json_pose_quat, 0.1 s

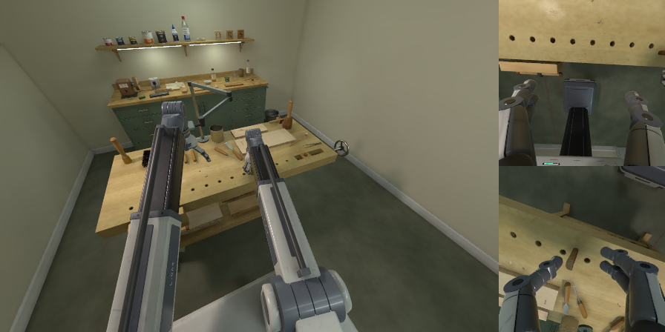R 650 -318 120, 17 -9 -98, -35 92 -15, 56, tips 0 -38 146, 12 35 147, -12 35 147. L 639 -11 271, 0 0 -100, 0 -100 0, 126, tips 0 75 145, 12 -74 147, -12 -74 147. Camera 38 -33 771, 67 -29 -69, -39 -92 0
{"right": {"position": [0.650, -0.318, 0.120], "rotation": [0.075, -0.184, 0.978, -0.061], "gripper": 0.056, "thumb": [0.000, -0.038, 0.146], "index": [0.012, 0.035, 0.147], "middle": [-0.012, 0.035, 0.147]}, "left": {"position": [0.639, -0.011, 0.271], "rotation": [0.000, -1.000, 0.000, 0.001], "gripper": 0.126, "thumb": [0.000, 0.075, 0.145], "index": [0.012, -0.074, 0.147], "middle": [-0.012, -0.074, 0.147]}}

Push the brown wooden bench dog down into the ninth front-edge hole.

{"right": {"position": [0.663, -0.328, 0.110], "rotation": [0.105, -0.118, 0.987, -0.031], "gripper": 0.049, "thumb": [0.000, -0.033, 0.145], "index": [0.012, 0.032, 0.147], "middle": [-0.012, 0.032, 0.146]}}
